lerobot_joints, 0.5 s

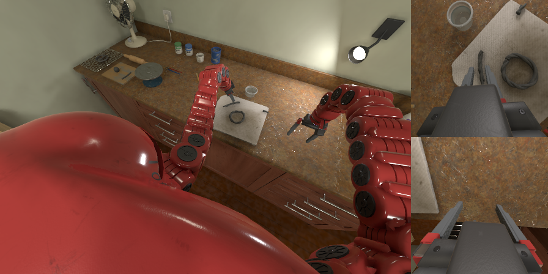R joints 42 35 -27 -3 12 -30 11, 684 -193 106, 0 0 -100, 0 -100 0, 80. L joints -10 23 16 9 32 -29 -55, 801 215 78, 43 -24 -87, -62 -78 -9, 25. Torso joints 756. Camera 145 33 697, 45 26 -86, 49 -87 0
{"right_j1.pos": 42.3, "right_j2.pos": 35.1, "right_j3.pos": -27.3, "right_j4.pos": -2.5, "right_j5.pos": 12.3, "right_j6.pos": -29.6, "right_j7.pos": 11.2, "right_grip.pos": 100, "left_j1.pos": -9.9, "left_j2.pos": 23.3, "left_j3.pos": 15.8, "left_j4.pos": 8.7, "left_j5.pos": 31.7, "left_j6.pos": -28.7, "left_j7.pos": -54.7, "left_grip.pos": 32, "t1.pos": 755.8}

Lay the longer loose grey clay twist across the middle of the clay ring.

{"right_j1.pos": 42.4, "right_j2.pos": 35.1, "right_j3.pos": -27.4, "right_j4.pos": -2.5, "right_j5.pos": 12.4, "right_j6.pos": -29.6, "right_j7.pos": 11.2, "right_grip.pos": 100, "left_j1.pos": -5.2, "left_j2.pos": 24.6, "left_j3.pos": 12.1, "left_j4.pos": 4.6, "left_j5.pos": 28.9, "left_j6.pos": -25.0, "left_j7.pos": -62.5, "left_grip.pos": 32, "t1.pos": 755.8}
